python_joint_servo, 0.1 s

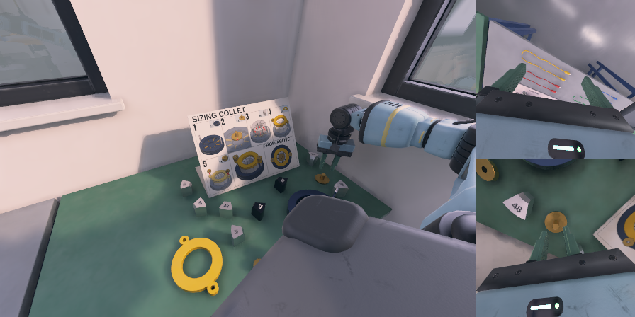R joints 119 101 -106 87 90 -80 48, 304 -689 73, 0 0 -100, 89 46 0, 29. L joints 17 114 10 86 114 -93 0, 408 581 307, 0 0 -100, 0 100 0, 110. Torso joints 434. Base. Head -45 38. Camera 160 -61 538, 56 -56 -62, -71 -71 0
right.servo_j([2.075, 1.767, -1.846, 1.510, 1.564, -1.390, 0.840])
right.gripper.move(0.029)
left.servo_j([0.290, 1.989, 0.167, 1.500, 1.983, -1.631, 0.004])
left.gripper.move(0.110)
torso.move(0.434)
base.move(0.000, 0.000, 0.000)
head.move(-0.785, 0.663)

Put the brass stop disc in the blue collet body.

right.servo_j([2.060, 1.756, -1.866, 1.498, 1.573, -1.355, 0.833])
right.gripper.move(0.044)
